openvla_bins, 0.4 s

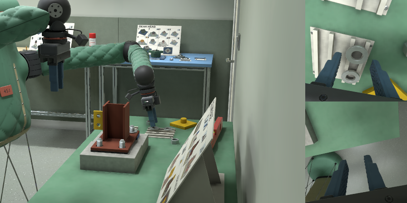R -266 -44 1249, -2 97 25, -15 24 -96, 28. L 5 89 1939, 20 96 21, 15 -24 96, 50. Camera 602, 2 -97 -24

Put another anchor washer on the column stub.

128 128 128 128 128 128 65 127 142 131 128 128 129 115
